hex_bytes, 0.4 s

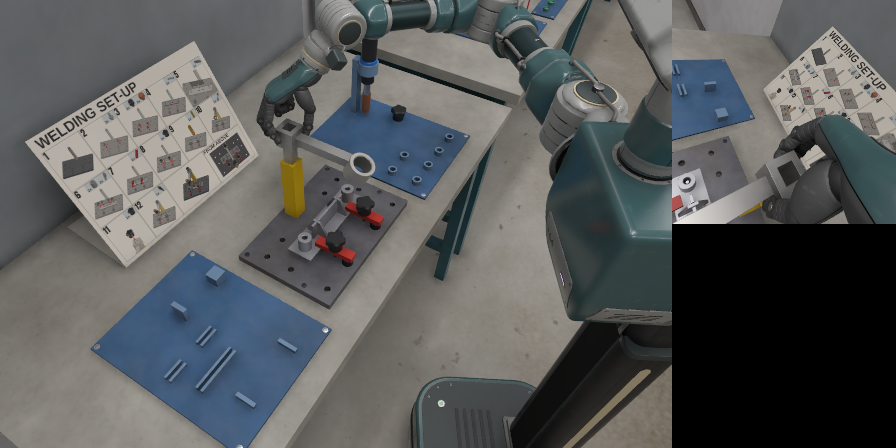R -83 629 770, 4 98 -19, -99 2 -12, 39, tips 15 19 124, 24 71 125, 5 75 125, -10 43 56, -22 42 51. Base. Camera 860, 0 76 65, 100 -1 0

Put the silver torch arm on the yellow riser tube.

7E1803875800800800C097E97FD801800800800800800800800800800800800800800800800
